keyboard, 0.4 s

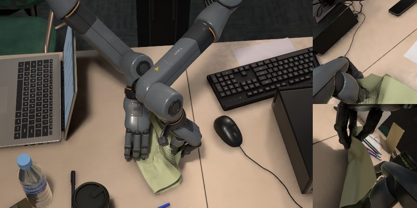R -50 1174 735, -10 99 -5, 4 -4 -100, 96, tips 17 -13 122, 29 106 123, 6 107 125, -18 107 121. L 58 1137 666, -32 95 -2, -95 -32 -6, 0, tips 14 -41 123, 24 -50 125, 6 -52 127, -13 -48 121. Camera 1202, 0 81 59, 100 0 0

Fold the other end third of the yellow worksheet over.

R> x1
